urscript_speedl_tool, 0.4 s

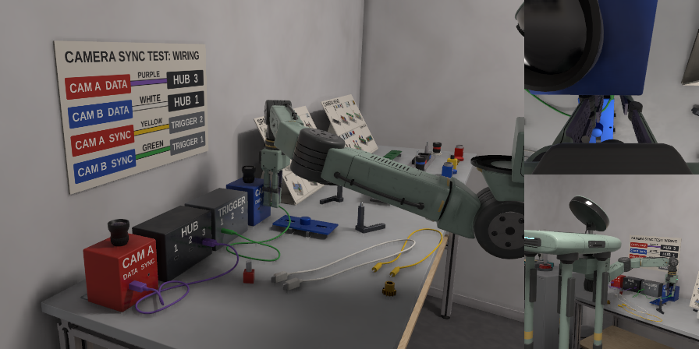R 35 405 1305, -3 100 2, 46 0 89, 28. Base. Camera 1330, 0 25 97, 100 0 0

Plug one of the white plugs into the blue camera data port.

speedl(in_tool([-0.065, -0.092, -0.129, 0.00, -0.02, -0.34]), a=5)
rq_move(195)
set_base([0.000, 0.000, 0.000])
